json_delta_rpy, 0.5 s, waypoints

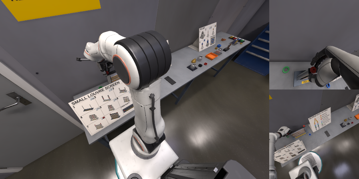R 640 -32 232, -1 -1 -100, 82 -57 -1, 34, tips 21 39 177, 34 94 178, 9 95 178, -14 57 94, -30 55 85. Base. Head -34 52. Camera 4 114 778, 51 -34 -79, -56 -83 0

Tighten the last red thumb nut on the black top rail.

{"arm": {"position": {"x": -1.1, "y": -0.6, "z": 1.5}, "rotation": {"roll": 0.3, "pitch": -0.7, "yaw": 25.7}, "middle": {"middle_x": 0.0, "middle_y": -0.1, "middle_z": 0.0}, "ring": {"ring_x": -0.1, "ring_y": 0.5, "ring_z": -0.6}, "little": {"little_x": 0.4, "little_y": 0.0, "little_z": 0.0}}}
